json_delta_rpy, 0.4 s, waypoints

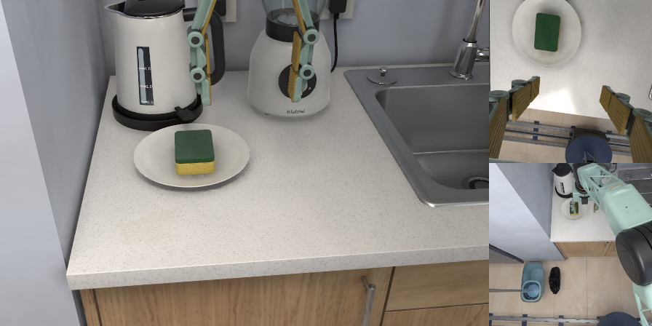R 941 318 195, 2 1 -100, 0 -100 -1, 112. Camera 264 406 530, 82 -10 -56, -11 -99 1

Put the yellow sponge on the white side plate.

{"arm": {"position": {"x": -64.5, "y": -51.9, "z": 10.3}, "rotation": {"roll": -0.9, "pitch": 1.0, "yaw": 0.0}, "grip": 1.00}}
